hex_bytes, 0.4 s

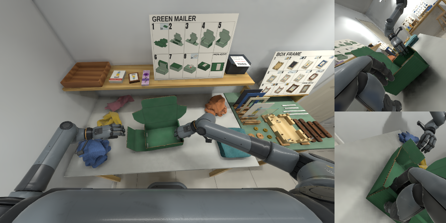R 92 666 299, -3 98 18, -99 0 -14, 3, tips 16 39 121, 25 58 123, 6 59 122, -14 60 120. L -289 621 292, 46 84 29, -85 51 -14, 44, tips 17 -17 124, 26 -77 124, 6 -77 124, -15 -77 121. Base. Head 0 53. Camera 716, 0 80 60, 100 0 0

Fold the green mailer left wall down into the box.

800800800800800800FFF8008008008008008008008008008008008008788019DE7FB7EB7F78A1800800800800800800800800800800800800800800800800800
